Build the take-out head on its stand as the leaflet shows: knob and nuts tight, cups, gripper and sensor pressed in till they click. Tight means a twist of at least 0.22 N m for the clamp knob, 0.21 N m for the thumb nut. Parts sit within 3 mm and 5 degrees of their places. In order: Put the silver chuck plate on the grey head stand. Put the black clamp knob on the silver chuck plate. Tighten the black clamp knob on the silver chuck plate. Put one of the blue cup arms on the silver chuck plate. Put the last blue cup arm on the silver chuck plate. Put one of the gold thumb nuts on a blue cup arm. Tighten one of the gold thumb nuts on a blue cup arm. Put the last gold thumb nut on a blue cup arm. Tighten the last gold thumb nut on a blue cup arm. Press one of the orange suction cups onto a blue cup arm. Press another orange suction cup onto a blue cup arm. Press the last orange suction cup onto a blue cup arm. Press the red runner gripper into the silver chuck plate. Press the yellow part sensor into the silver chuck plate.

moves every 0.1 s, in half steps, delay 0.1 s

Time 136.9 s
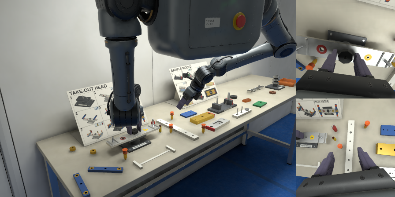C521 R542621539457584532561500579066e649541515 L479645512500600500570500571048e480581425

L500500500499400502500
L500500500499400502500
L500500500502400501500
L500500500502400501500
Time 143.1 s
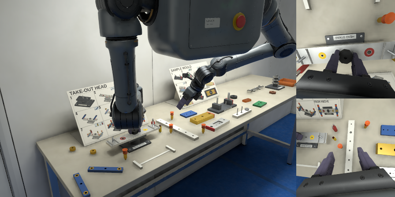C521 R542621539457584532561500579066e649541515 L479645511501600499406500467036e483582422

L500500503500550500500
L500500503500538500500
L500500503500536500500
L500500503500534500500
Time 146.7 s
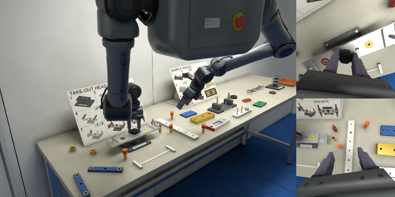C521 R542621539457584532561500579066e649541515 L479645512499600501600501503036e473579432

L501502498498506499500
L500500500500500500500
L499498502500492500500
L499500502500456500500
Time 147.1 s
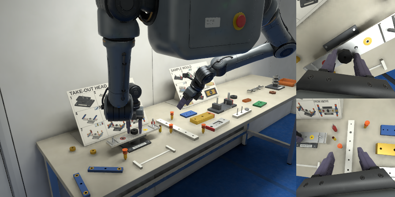C521 R542621539457584532561500579066e649541515 L479645512500600500600500495048e474579432

L500502500500418500500
L501500498500400500500
L501498498500398500500
L500500500502398501500
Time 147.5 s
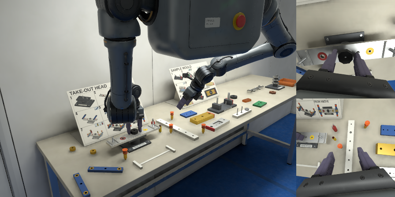C521 R542621539457584532561500579066e649541515 L479645512500600500589500546048e477580429

L499500502502400501500
L498500499500400500500
L500500500500406500500
L500500500500444500500
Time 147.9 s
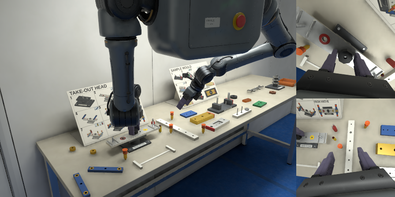C521 R542621539457584532561500579066e649541515 L479645512500600500530500595048e480581424

L500500500499482502500
hold
L500500500502502501460
L498500499500502500460
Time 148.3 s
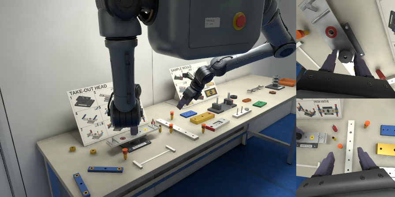C521 R542621539457584532561500579066e649541515 L479645512500600499504501600048e480581424

L498500499500500500460
hold
L500500500500500500460
L502500501500500500490
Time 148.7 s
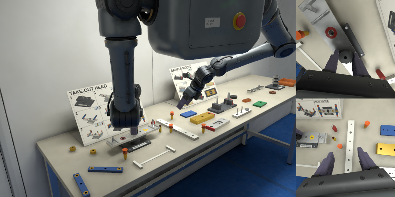C521 R542621539457584532561500579066e649541515 L479645511499600500505500600037e480581423

L502500501500500500490
L502500501500500500490
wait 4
L502500501500536500500
L502500501500572500500
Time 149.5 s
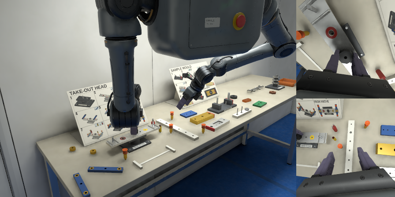C521 R542621539457584532561500579066e649541515 L479645511499600500508500600036e480581423

L502500501500582500500
L502500501500584500500
L502500501500584500500
L502500501500580500500
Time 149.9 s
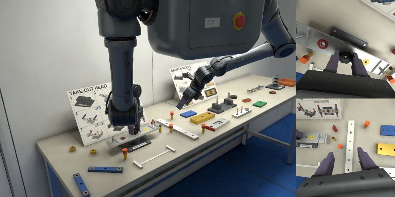C521 R542621539457584532561500579066e649541515 L479645511499600500566500575036e479581426

L502500501500562500500e495498509
L502500501500544500500
L502500501500536500500
L502500501500534500500
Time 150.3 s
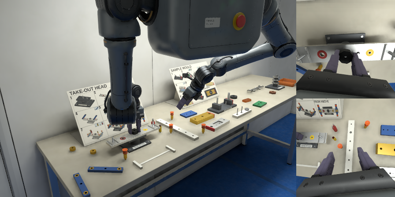C521 R542621539457584532561500579066e649541515 L479645511499600500591500541036e477580428

L502500501500534500500
L502500501500534500500
L502500501500536500500
L502500501500536500500
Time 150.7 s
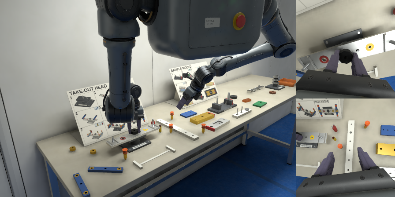C521 R542621539457584532561500579066e649541515 L479645511500600500599500516036e475580430

L502500501500536500500
L502500501500534500500
L502500501500526500500
L502500501500492500500
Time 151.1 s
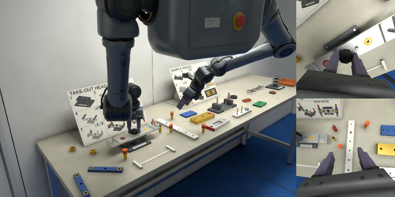C521 R542621539457584532561500579066e649541515 L479645511500600501600500493036e473579432

hold
hold
hold
hold
L502500501500506500500
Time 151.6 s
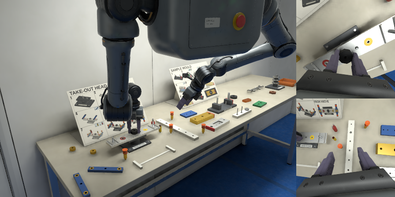C521 R542621539457584532561500579066e649541515 L479645511500600500600500497036e473579432

L502500501500516500500e500500500
hold
L502500501500508500500
hold
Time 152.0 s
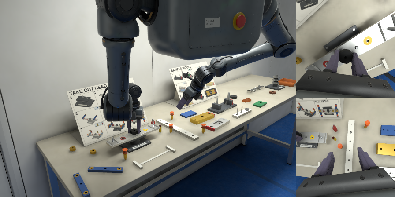C521 R542621539457584532561500579066e649541515 L479645511500600500600500491036e473579432

hold
L502500501500504500511
hold
hold
hold
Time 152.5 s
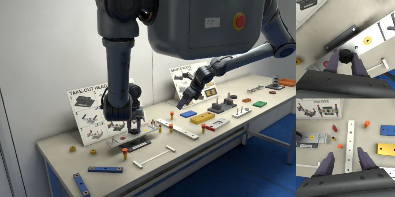C521 R542621539457584532561500579066e649541515 L479645512500600500600500490039e473579432

hold
hold
L498500499
hold
hold
